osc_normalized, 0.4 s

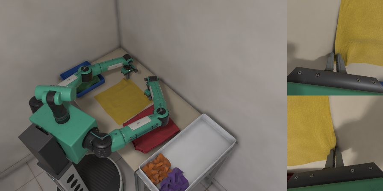R 707 -181 13, -7 2 -100, 95 -30 -7, 4. L 796 105 14, -6 2 -100, -95 30 7, 8. Base. Camera -299 -758 1543, 52 33 -79, 54 -84 0

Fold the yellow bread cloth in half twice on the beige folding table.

[-0.010, 0.004, 0.001, 0.017, 0.037, 0.001, 0.98, -0.005, 0.003, 0.006, 0.015, 0.048, -0.012, 0.91, 0.000, 0.000, 0.000]
